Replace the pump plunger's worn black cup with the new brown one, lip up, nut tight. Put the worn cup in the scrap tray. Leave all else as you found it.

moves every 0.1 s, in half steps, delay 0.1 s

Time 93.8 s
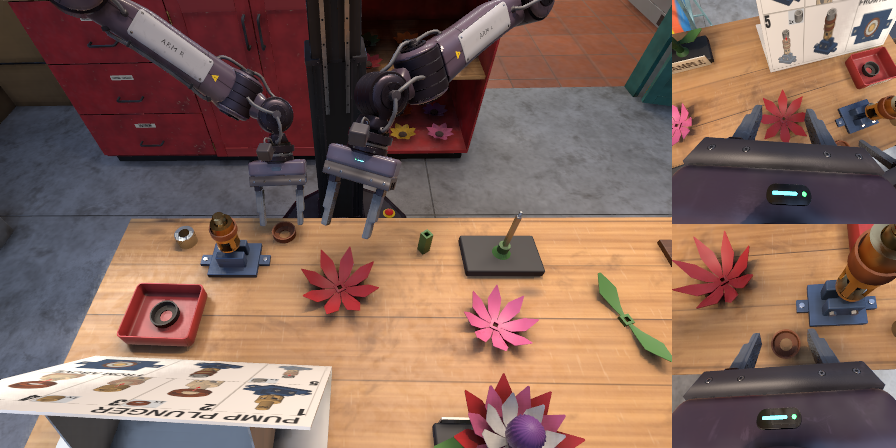C551 R469659375500580440400500500066e405553409 L502628346473577442409500542062e584575437

hold
hold
R502500502
R500514502
R499530504
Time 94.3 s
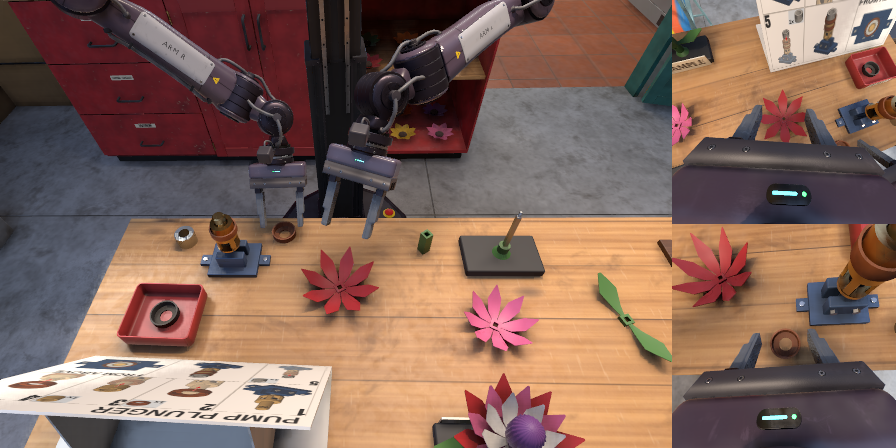C551 R469660375500580440400500500066e406553409 L502628346473577442409500542062e584575437

R500534502
R500526502
R502514502
hold
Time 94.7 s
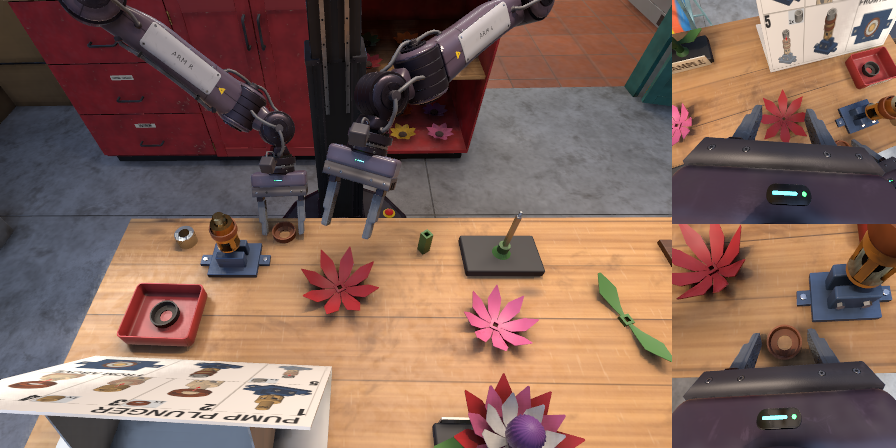C551 R469667376500580440400500500066e409557410 L502628346473577442409500542062e584575437

hold
R500498502502500500479
hold
hold
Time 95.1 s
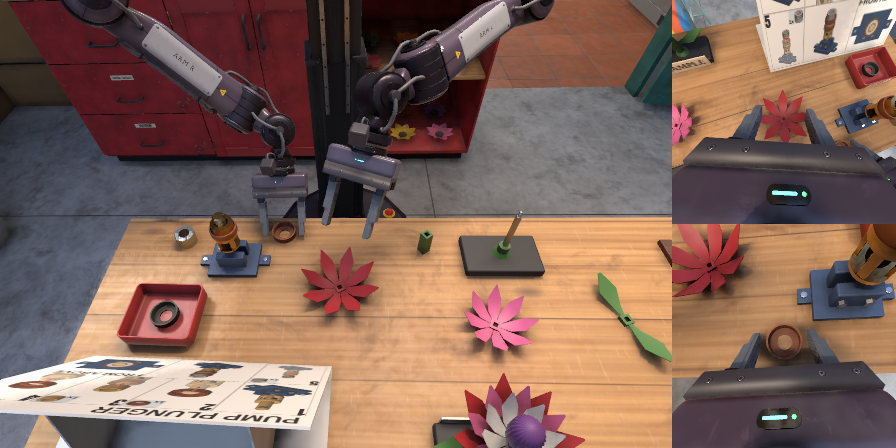C551 R469667375500581441400500500066e408556410 L502628346473577442409500542062e584575437

hold
hold
hold
hold
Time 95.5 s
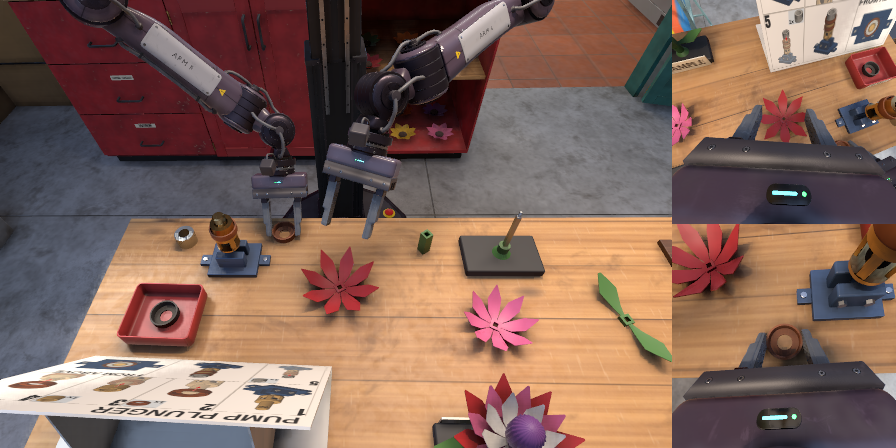C551 R469667376500581441400500500050e408556410 L502628346473577442409500542062e584575437

R502500502498500502495
hold
R502500502500500500500
hold
hold
